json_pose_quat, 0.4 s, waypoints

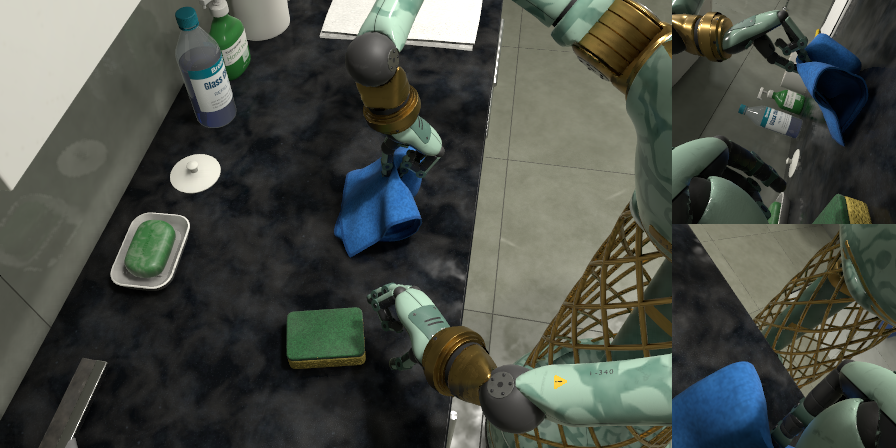R 325 -272 95, 28 -19 -94, -77 54 -34, 2, tips 14 23 105, 15 39 104, 5 38 53. L 468 -99 86, 31 -43 -85, 22 90 -37, 43, tips 13 -1 104, 13 -77 105, 6 -37 62. Camera 641 166 724, -26 -53 -81, -85 53 -7
{"right": {"position": [0.325, -0.272, 0.095], "rotation": [0.082, -0.454, 0.874, -0.152], "gripper": 0.002, "thumb": [0.014, 0.023, 0.105], "index": [0.015, 0.039, 0.104], "middle": [0.005, 0.038, 0.053]}, "left": {"position": [0.468, -0.099, 0.086], "rotation": [0.178, 0.077, 0.958, -0.210], "gripper": 0.043, "thumb": [0.013, -0.001, 0.104], "index": [0.013, -0.077, 0.105], "middle": [0.006, -0.037, 0.062]}}

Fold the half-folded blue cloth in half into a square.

{"right": {"position": [0.323, -0.274, 0.102], "gripper": 0.000, "thumb": [0.013, 0.034, 0.103], "index": [0.016, 0.030, 0.101], "middle": [0.005, 0.037, 0.053]}, "left": {"position": [0.468, -0.099, 0.087], "index": [0.013, -0.078, 0.105]}}
